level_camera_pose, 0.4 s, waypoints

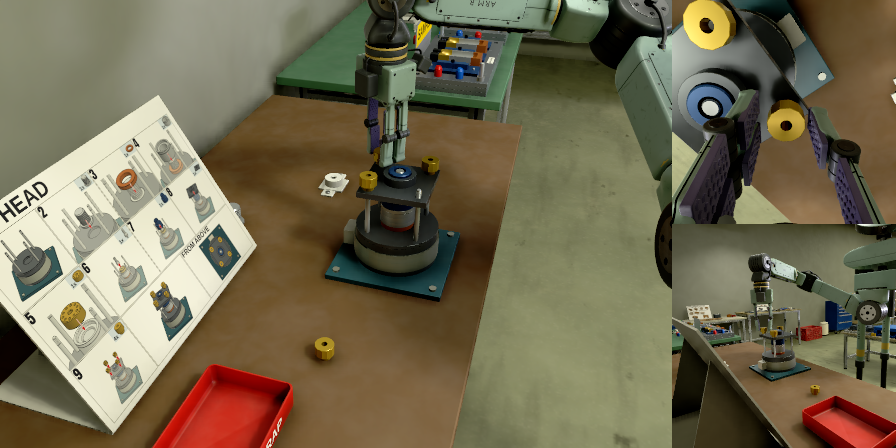R 72 459 925, 0 100 0, -58 0 82, 36. Base. Camera 643, 0 55 84, 100 1 0
R518615481500600500442500582036 B500500500

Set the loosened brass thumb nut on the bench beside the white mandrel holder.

R518615481500600500448500585018
